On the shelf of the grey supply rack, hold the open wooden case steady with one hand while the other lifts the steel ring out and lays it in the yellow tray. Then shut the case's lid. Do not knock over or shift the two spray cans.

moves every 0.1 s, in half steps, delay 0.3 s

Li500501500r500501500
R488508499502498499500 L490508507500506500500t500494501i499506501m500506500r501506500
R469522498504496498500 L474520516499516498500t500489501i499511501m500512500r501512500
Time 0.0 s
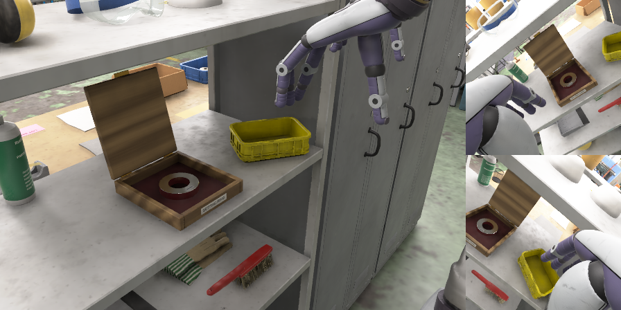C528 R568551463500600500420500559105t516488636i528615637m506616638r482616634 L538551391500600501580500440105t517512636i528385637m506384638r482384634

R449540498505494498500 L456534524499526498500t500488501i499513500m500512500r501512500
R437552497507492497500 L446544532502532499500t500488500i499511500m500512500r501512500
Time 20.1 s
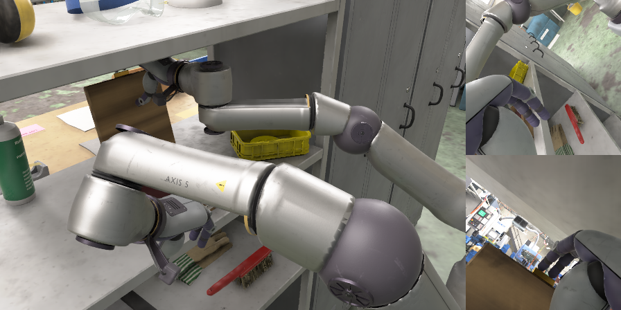C528 R445578491442565549451424542074t517506637i527597638m506597638r484597634 L483617394489594532436518426059t516487637i526411638m506410638r485410634

hold
hold
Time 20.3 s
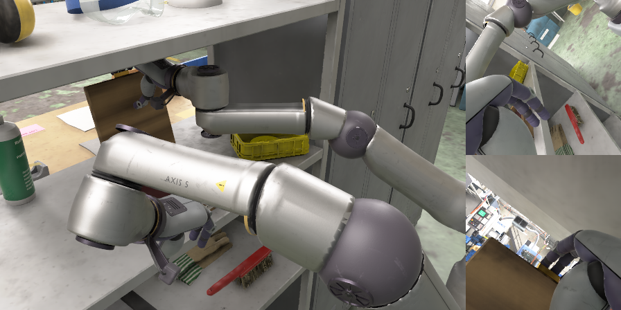C528 R443581492442565549451424542074t517506637i527597638m506597638r484597634 L483617394489594532436518426059t516487637i526411638m505410638r485410634

R512494488t500506500i500495500m500494500r500495500
R526490475t500512500i499490500m500489500r501489500
R541486464t500502500i500500499m500501500r500495500
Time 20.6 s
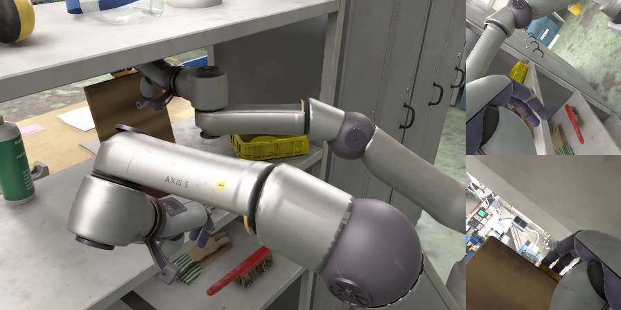C528 R443581493442565550451424542074t517506637i527597638m505597638r484597634 L483617394489594532436518426059t516487637i526411638m506410638r485410634

R549494459498500496500t500501500i500501500m500504500
R564496446496500495500t500499500m500505500
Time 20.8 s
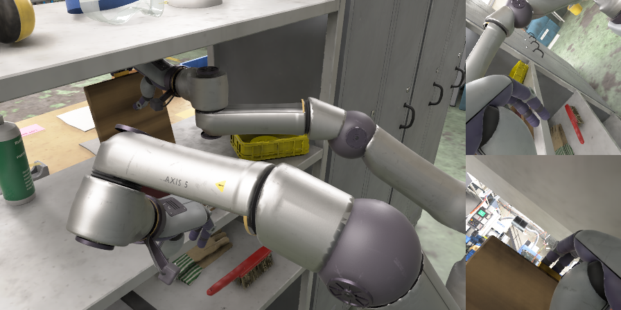C528 R443581492442565550451424542072t517507637i527596638m506596638r484596634 L483618394489594532436518426059t516487637i526411638m505410638r485410634

R569502439496500495500t500506500i500495500m500496500r500497500
R573514437495500493500r500499500
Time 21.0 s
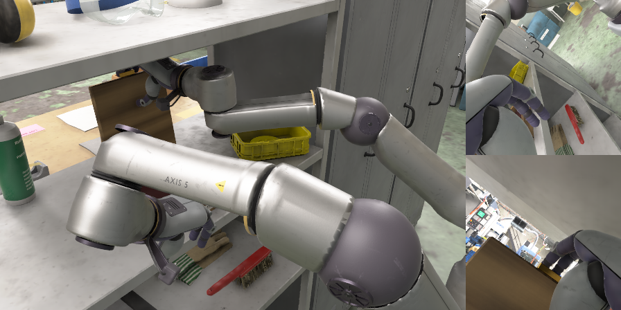C528 R448579488442564550451423542061t517514637i526592638m506590638r485589634 L483617394489594532436518426059t516487637i526411638m505410638r485410634

R569528439495500493500t500504500
R568540442495500493500t500504500i500496500m500497500r500499500
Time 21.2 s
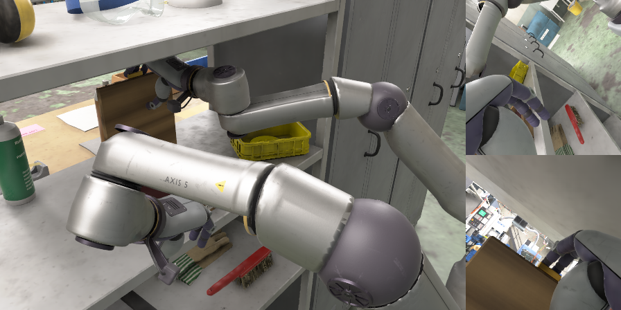C528 R452579484442565550450424542066t517512637i526595638m505595638r485591634 L483617394489594532436518426059t516487637i526411638m505410638r485410634

R565550445494500492500m500497500r500499500
R558558448495500493500t500501500i500496500m500495500r500495500
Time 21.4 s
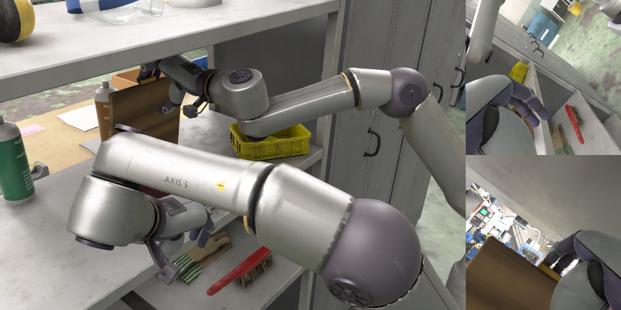C528 R463580475443567548449426543059t517516637i526591638m505591638r485590634 L483617394489594532436518426059t516487637i526411638m506410638r485410634

R551566451495502493500t500501500i500498500m500499500
R544574456495502493500t500504500i500497500m500499500
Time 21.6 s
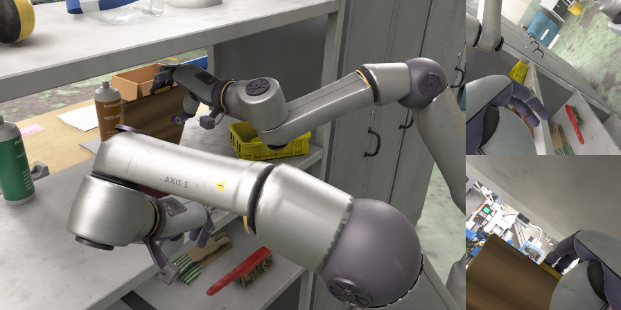C528 R470584469444568547448427544056t517518637i526590638m506590638r485590634 L483617394489594532436518426059t516487637i526411638m505410638r485410634

R538574463495500493500r500496500
R531572471495500493500t500505499i500498500m500498500r500496500
